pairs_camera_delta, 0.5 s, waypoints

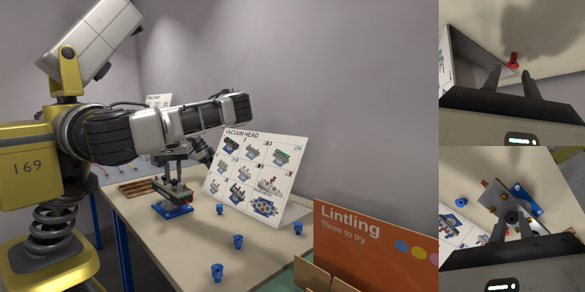R -160 117 874, 5 98 19, -100 6 -6, 26. L -17 122 1178, 53 85 4, 25 -20 95, 44. Base. Camera 405, -5 -98 -20

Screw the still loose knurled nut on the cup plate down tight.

R: position x=+0 y=+0 z=+0 rotation rx=+2.7 ry=+54.9 rz=+11.0 grip=-26 | L: position x=+0 y=+0 z=+0 | base forward=+0 left=+0 turn_left=+0.0
